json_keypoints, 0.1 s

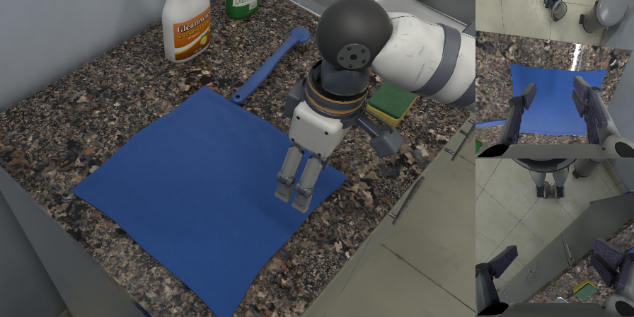R 278 39 1088, 0 0 -100, 0 100 0, 120. L 311 405 1061, 2 1 -100, -79 62 0, 65. Camera -62 544 1578, 61 -7 -79, -5 -100 5
{"right": {"points": [277.7, 39.1, 1207.5, 277.9, -30.8, 1087.5, 277.9, 109.2, 1087.6]}, "left": {"points": [309.5, 403.1, 1181.0, 278.1, 431.0, 1060.8, 344.8, 378.6, 1061.2]}}

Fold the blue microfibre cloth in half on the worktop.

{"right": {"points": [278.4, 39.1, 1206.9, 278.5, -30.8, 1086.9, 278.4, 109.2, 1087.0]}, "left": {"points": [308.8, 407.1, 1167.9, 277.7, 420.9, 1047.5, 345.3, 398.7, 1048.5]}}
